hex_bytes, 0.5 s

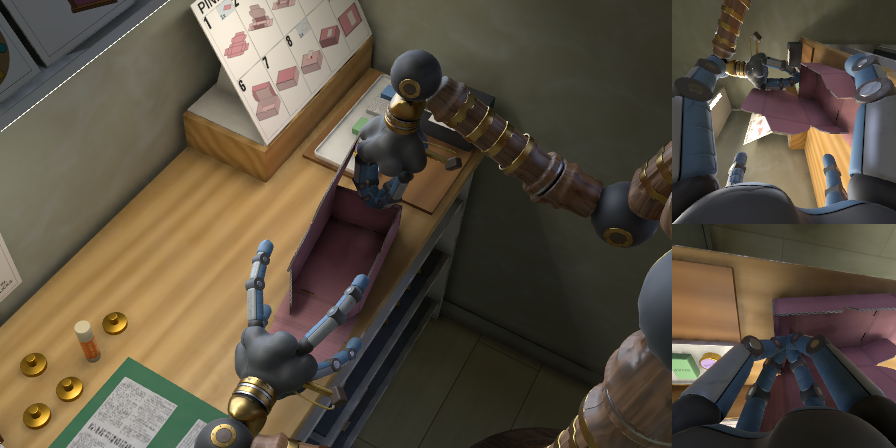R 116 1099 991, -15 99 -3, -92 -15 -37, 0, tips 0 -7 178, 10 1 179, 1 11 181, -8 3 180. L -3 1040 717, 39 6 92, 64 70 -31, 195, tips 0 113 177, 109 0 179, 0 -111 178, -115 0 176. Base. Camera 1983, 3 77 64, 100 -4 0

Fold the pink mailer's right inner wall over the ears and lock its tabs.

800800800800800800FFF80080080080080080080080080080080080084A7F18236E36F680B0A88007B081079580080180085C800860800815800800800
